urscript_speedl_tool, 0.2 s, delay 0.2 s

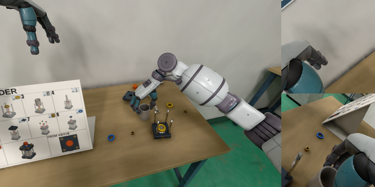R 20 443 443, 0 100 0, -94 0 -35, 50, tips 22 21 153, 34 91 154, 9 92 155. L -360 130 476, 0 100 0, 9 0 -100, 119, tips 21 14 152, 30 -130 154, 6 -130 154. Base. Camera 1363, 0 62 79, 100 0 0

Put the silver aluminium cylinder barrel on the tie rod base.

speedl(in_tool([0.000, 0.000, -0.076, 0.00, 0.00, 0.00]), a=5) # right
rq_move(179) # right
set_thumb([0.000, 0.000, 0.000]) # right
set_index([0.000, 0.000, 0.000]) # right
set_middle([0.000, 0.000, 0.000]) # right
speedl(in_tool([0.000, 0.000, 0.000, 0.00, 0.00, 0.00]), a=5) # left
rq_move(0) # left
set_thumb([0.000, 0.000, 0.000]) # left
set_index([0.000, 0.000, 0.000]) # left
set_middle([0.000, 0.000, 0.000]) # left
set_base([0.000, 0.000, 0.00])
